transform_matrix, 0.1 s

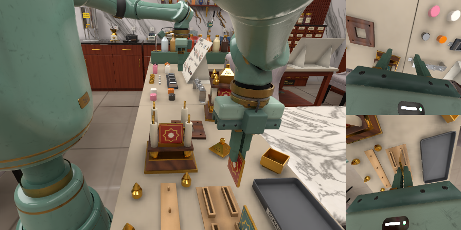R 482 -133 141, 0 0 -100, 100 -2 0, 4. L 419 418 201, 0 0 -100, 7 100 0, 59. Base. Camera 325 -437 386, 7 89 -44, 100 -7 2
right matrix: 0.023 1.000 0.000 0.482 1.000 -0.023 0.003 -0.133 0.003 0.000 -1.000 0.141; gripper: 0.004
left matrix: -0.998 0.068 0.002 0.419 0.068 0.998 0.002 0.418 -0.002 0.002 -1.000 0.201; gripper: 0.059
base: 0.000 0.000 0.000

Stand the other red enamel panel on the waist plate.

right matrix: 0.139 0.990 0.000 0.474 0.990 -0.139 0.003 -0.121 0.003 -0.001 -1.000 0.171
left matrix: -0.998 0.069 0.002 0.419 0.069 0.998 0.002 0.418 -0.002 0.002 -1.000 0.201
